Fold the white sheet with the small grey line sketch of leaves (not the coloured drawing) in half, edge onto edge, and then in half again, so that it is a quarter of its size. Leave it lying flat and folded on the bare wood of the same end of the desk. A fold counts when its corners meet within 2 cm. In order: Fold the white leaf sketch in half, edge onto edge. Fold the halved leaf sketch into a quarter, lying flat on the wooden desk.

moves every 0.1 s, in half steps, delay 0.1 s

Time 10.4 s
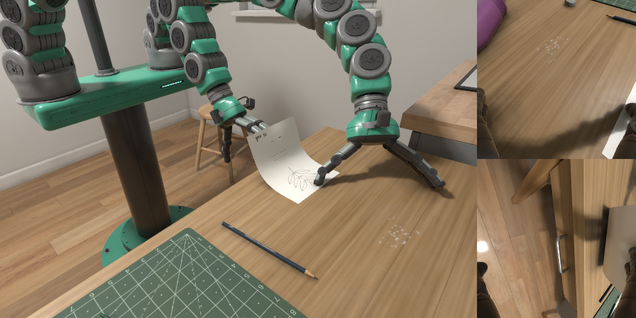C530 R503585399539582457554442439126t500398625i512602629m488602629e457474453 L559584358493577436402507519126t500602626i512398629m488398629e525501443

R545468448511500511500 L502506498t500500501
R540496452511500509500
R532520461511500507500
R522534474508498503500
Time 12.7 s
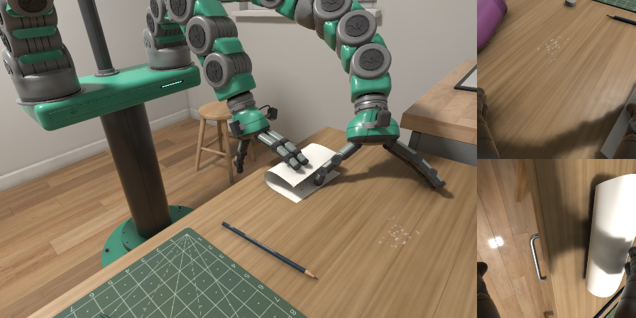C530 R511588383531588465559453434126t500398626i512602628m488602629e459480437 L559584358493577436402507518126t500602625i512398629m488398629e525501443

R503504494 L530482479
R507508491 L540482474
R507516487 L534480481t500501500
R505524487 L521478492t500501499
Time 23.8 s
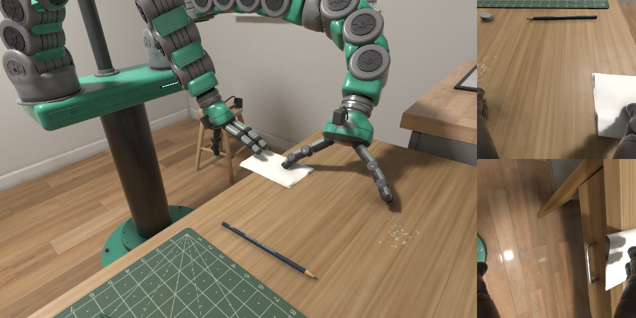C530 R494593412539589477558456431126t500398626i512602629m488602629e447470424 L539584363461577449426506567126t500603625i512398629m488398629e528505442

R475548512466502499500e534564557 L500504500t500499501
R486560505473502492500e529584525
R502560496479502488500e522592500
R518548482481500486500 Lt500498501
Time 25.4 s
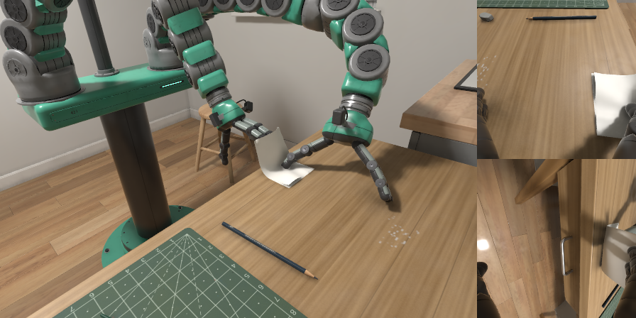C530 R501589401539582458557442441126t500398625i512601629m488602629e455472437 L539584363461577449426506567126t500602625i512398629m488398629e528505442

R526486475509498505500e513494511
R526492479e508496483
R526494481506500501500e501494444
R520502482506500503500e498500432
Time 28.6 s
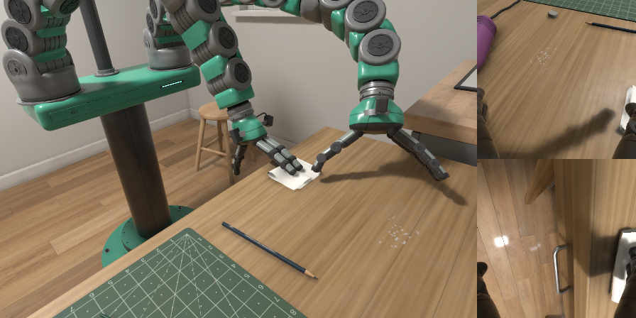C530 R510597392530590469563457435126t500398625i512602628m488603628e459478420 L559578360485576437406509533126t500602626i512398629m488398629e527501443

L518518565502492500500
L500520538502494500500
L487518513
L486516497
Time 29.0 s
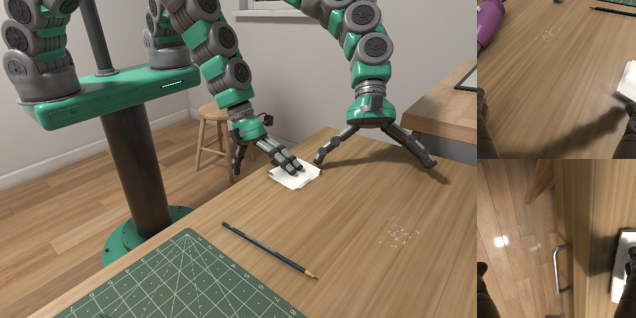C530 R510596392530590469563457435126t500398625i512602629m488602629e459478420 L561582372488576436405509529126t500602626i512398629m488398629e529496452

Ri500501499 L489510491
L491514493
L496514496
hold
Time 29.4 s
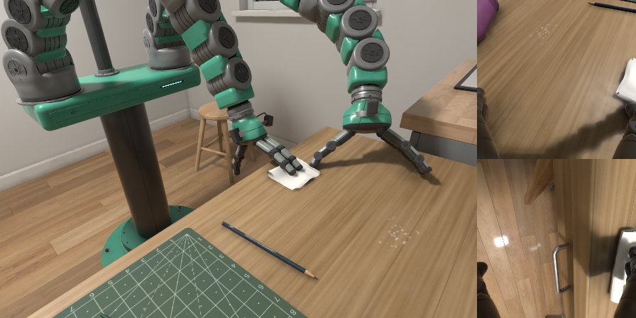C530 R510596392530590469562457435126t500398625i512602629m488602629e459478421 L560584371487577437405508529126t500602625i512398629m488398629e529497451

hold
hold
R496506502502498502500m500500499 L496508498498498496500
R490506505502494502500
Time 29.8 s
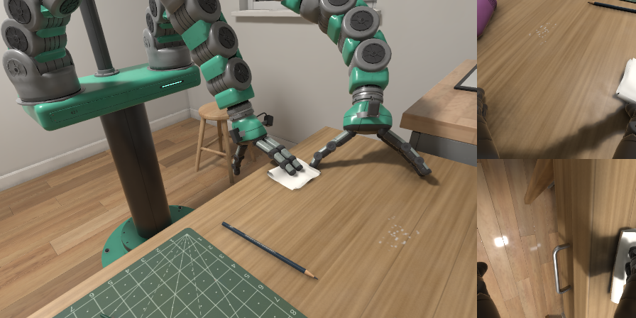C530 R510596392530590469562457435126t500398625i512602629m488602629e459478421 L560584371486577438405507530126t500602625i512398629m488398629e529498451

R489506507502494502500
R487506507502494502500m500501499
hold
hold
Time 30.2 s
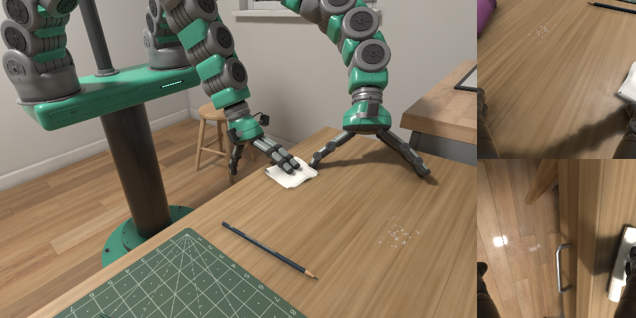C530 R508597393531590470565456437126t500398625i512602629m488602629e459477422 L559584371486577437405506529126t500603625i512398629m488398629e529498451

Ri500501499m500501499
hold
hold
R496506500
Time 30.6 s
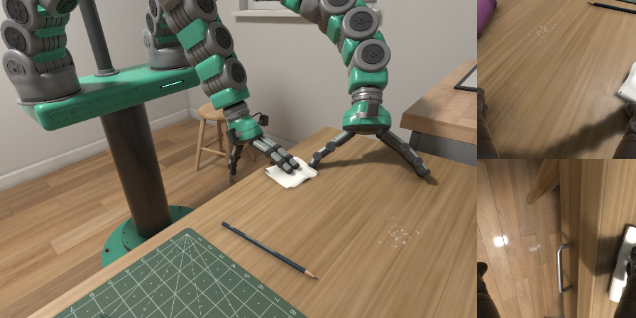C530 R508597393531590470565457437126t500398625i512603628m488603628e459477421 L559584371486577437405506529126t500603625i512398629m488398629e529498451

R496510500
Lt500499501
R494508499502502502500i500499500
R490506497502506504500i500499501
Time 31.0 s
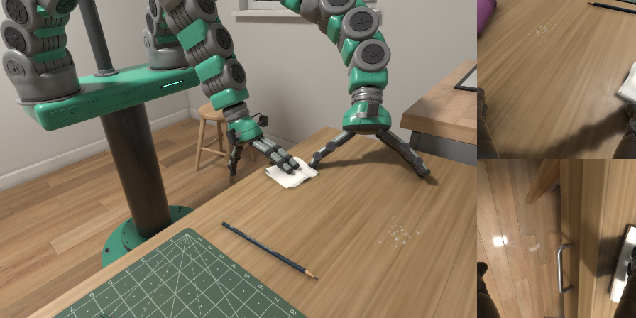C530 R508597393532590470565456437126t500398625i512604627m488603628e459477422 L559584371486577437405506529126t500603625i512398629m488398629e529498451

R486506497502510504500m500499501 L500506498t500498501
R488508499i500499501
Rm500498501
Ri500497502m500497502
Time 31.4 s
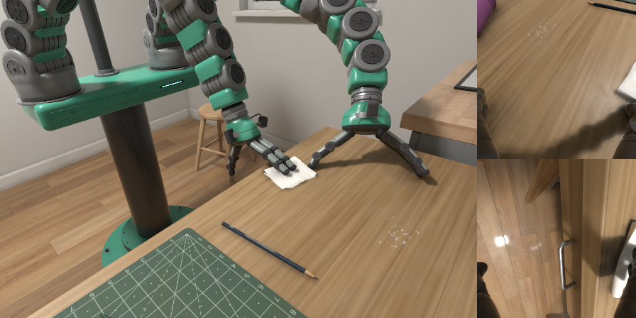C530 R506597393530590469563457435126t500398625i512605627m488605627e459477422 L559584371486577437405506529126t500602625i512398629m488398629e529498451

Ri500496503
R498504500m500497502
R502496504502508502500m500497502
R505486508502512502500i500497502
R503476516502512500500
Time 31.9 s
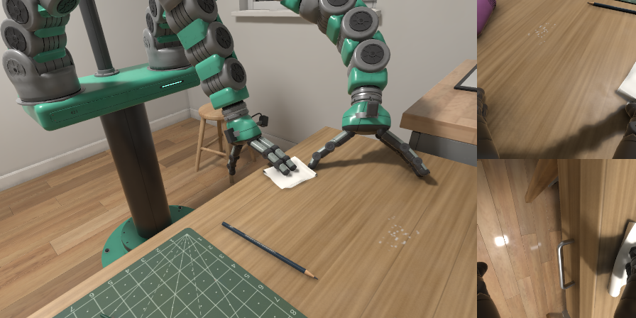C530 R507596393529590468561457434126t500398625i512602629m488602629e459477422 L559584371486577437405506529126t500602625i512398629m488398629e529498451

R498470520500510498500i500501500m500501499
R493472529498510498500i500502499m500502499
R491480535496510498500m500502498 L502506498
R496496541496510496500i500500499
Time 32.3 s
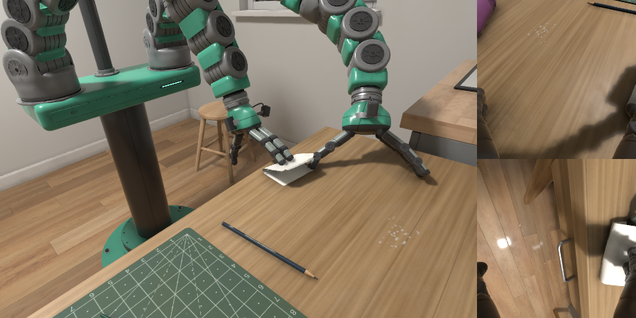C530 R506591397528590465556456430126t500398625i512602629m488601630e458473427 L559584371486577438405506529126t500602625i512398629m488398629e529498451

R506508542496510498500
R515516533498508500500
R520518522500506500500i500502499m500503498 Lt500499501
R513510511
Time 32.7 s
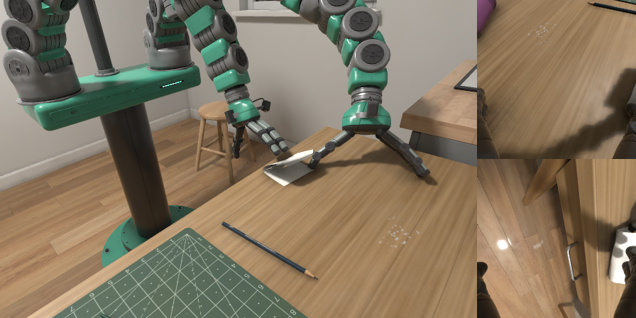C530 R507592405526588461550453427126t500398625i512600630m488599631e461473437 L559584371486577437404506529126t500602625i512398629m488398629e529498451

R506502503
hold
hold
hold
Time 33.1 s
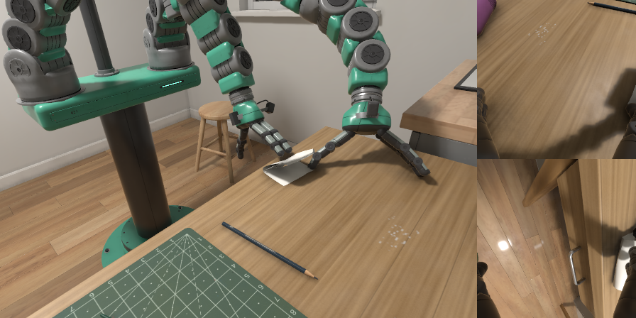C530 R509593407526588461549453427126t500398625i512603629m488603628e463475438 L559584371486577437405506529126t500602625i512398629m488398629e529498451

hold
R507488489498502504500 Lt500498502
R514480479497504510500
R512490475497504514500
R508506477495502515500
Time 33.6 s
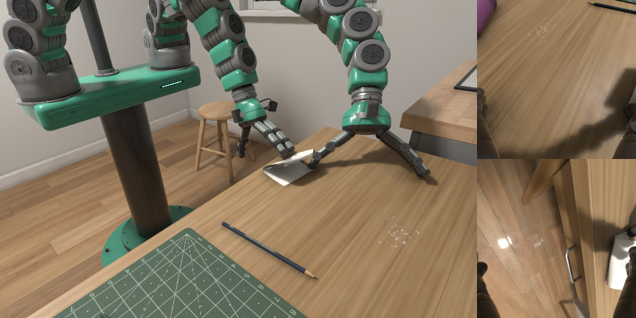C530 R510591404522589460550454426126t500398625i512603629m488603628e463474435 L559584371486577437404506529126t500603625i512398629m488398629e529498451

R504522484495500515500
R503530488497500512500 Lt500497502
R503534494
R500532500
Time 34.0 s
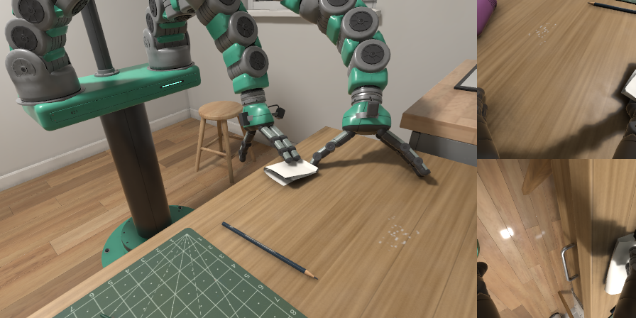C530 R511594400513590459554459426126t500398625i512603629m488603628e466480433 L559584371486577437404506529126t500603625i512398629m488398629e529498451

R496520498498494500500
R489510495500486500500i500496503
R481506492502478502500i500494505m500498502
R475506490502472504500i500493505m500497502
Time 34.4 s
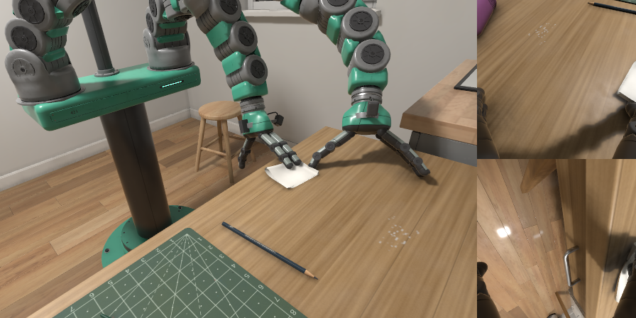C530 R511598400515589457556456430126t500398625i512607625m488604627e467482434 L559584370486577437405506529126t500602625i512398629m488398629e529498451

R479506494504480504500i500493505m500497502
Ri500492506
hold
Ri500492505m500499501
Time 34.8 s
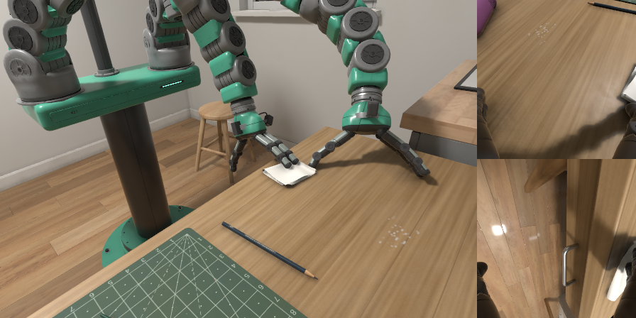C530 R508597398521589459565456438126t500398625i512605627m488602629e463479430 L559584371486577437405506529126t500602625i512398629m488398629e529498451

hold
hold
Ri500492505
R494510501502498504500
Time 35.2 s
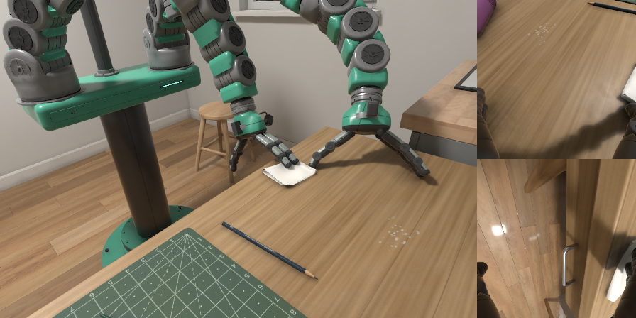C530 R508597398521589459565456438126t500398625i512604627m488602629e463479430 L559584371486577437405506529126t500602625i512398629m488398629e529498451

R488512501502494504500i500491506 Lt500497502
R484512502503492506500
R484510503505490506500
R486510503505492506500i500491506
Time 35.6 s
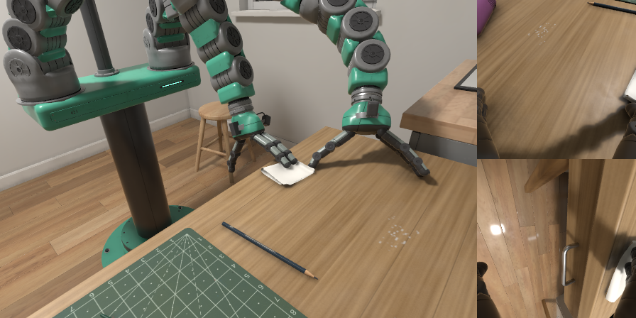C530 R507597398523589459567456441126t500398625i512604628m488602629e463479431 L559584371486577437405506529126t500602625i512398629m488398629e529498451

hold
Ri500491506m500500499
Ri500490506
hold
